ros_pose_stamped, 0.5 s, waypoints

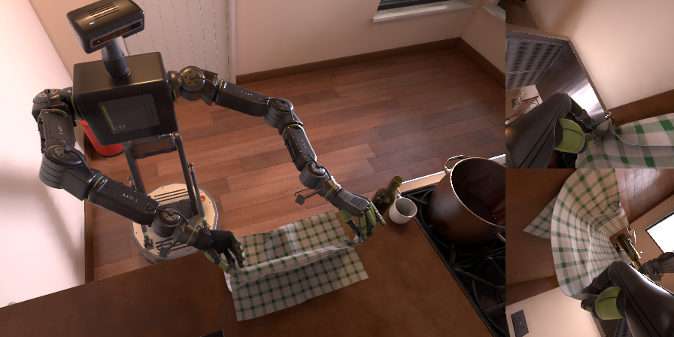R 682 200 1130, 93 36 1, -29 76 -58, 0, tips 14 40 125, 22 50 126, 3 48 126, -13 47 122, -27 48 109. L 687 573 1128, 71 25 -66, -53 -42 -74, 0, tips 15 -36 125, 22 -51 126, 3 -52 126, -12 -47 122, -27 -90 109. Camera 929 140 1946, -55 20 -81, 30 95 3
right_pose: {position: {x: 0.6825, y: 0.2003, z: 1.1302}, orientation: {x: -0.332, y: 0.618, z: -0.088, w: 0.707}}
right_gripper: {position: 0.0000}
right_thumb: {thumb_x: 0.0145, thumb_y: 0.0396, thumb_z: 0.1252}
right_index: {index_x: 0.0216, index_y: 0.0503, index_z: 0.1257}
right_middle: {middle_x: 0.0032, middle_y: 0.0483, middle_z: 0.1262}
right_ring: {ring_x: -0.0127, ring_y: 0.0469, ring_z: 0.1216}
right_little: {little_x: -0.0271, little_y: 0.0484, little_z: 0.1094}
left_pose: {position: {x: 0.6871, y: 0.5731, z: 1.1282}, orientation: {x: -0.795, y: 0.443, z: -0.276, w: 0.311}}
left_gripper: {position: 0.0001}
left_thumb: {thumb_x: 0.0148, thumb_y: -0.0364, thumb_z: 0.1254}
left_index: {index_x: 0.0219, index_y: -0.0510, index_z: 0.1259}
left_middle: {middle_x: 0.0034, middle_y: -0.0520, middle_z: 0.1261}
left_ring: {ring_x: -0.0120, ring_y: -0.0472, ring_z: 0.1220}
left_little: {little_x: -0.0273, little_y: -0.0903, little_z: 0.1088}

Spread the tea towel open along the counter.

right_pose: {position: {x: 0.6613, y: 0.1999, z: 1.0410}, orientation: {x: -0.318, y: 0.707, z: -0.066, w: 0.628}}
right_thumb: {thumb_x: 0.0154, thumb_y: 0.0476, thumb_z: 0.1231}
right_index: {index_x: 0.0207, index_y: 0.0454, index_z: 0.1247}
right_middle: {middle_x: 0.0041, middle_y: 0.0454, middle_z: 0.1252}
right_ring: {ring_x: -0.0127, ring_y: 0.0468, ring_z: 0.1216}
left_pose: {position: {x: 0.6653, y: 0.5743, z: 1.0438}, orientation: {x: -0.758, y: 0.548, z: -0.210, w: 0.283}}
left_gripper: {position: 0.0000}
left_thumb: {thumb_x: 0.0159, thumb_y: -0.0523, thumb_z: 0.1200}
left_index: {index_x: 0.0204, index_y: -0.0420, index_z: 0.1221}
left_middle: {middle_x: 0.0039, middle_y: -0.0474, middle_z: 0.1238}
left_ring: {ring_x: -0.0121, ring_y: -0.0479, ring_z: 0.1219}
left_little: {little_x: -0.0275, little_y: -0.0899, little_z: 0.1090}
